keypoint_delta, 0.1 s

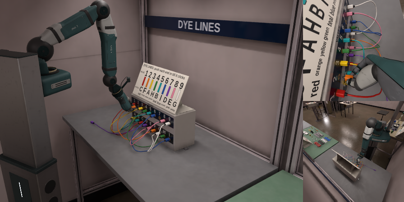R -122 587 1548, 32 53 78, 24 76 -61, 1, tips 16 36 124, 17 59 126, 6 45 62. Base. Camera 737, 0 34 94, 100 1 0

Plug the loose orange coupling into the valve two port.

R501502500500502498498496503t503529487i504470485m500500500
